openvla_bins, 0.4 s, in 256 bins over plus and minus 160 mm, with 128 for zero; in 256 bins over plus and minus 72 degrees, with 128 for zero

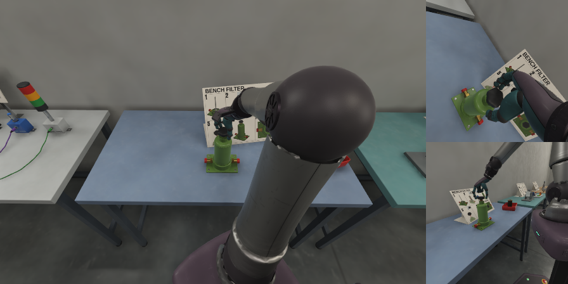R 43 -44 753, 1 68 73, -50 -63 60, 61, tips 15 9 125, 24 85 125, 6 85 126, -10 40 66, -21 39 59. Base. Camera 742, 0 -68 -73

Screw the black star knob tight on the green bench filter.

128 128 129 128 75 72 161 128 128 128 128 128 128 128 128 128 128 128 128 128 128 128 128 128 128
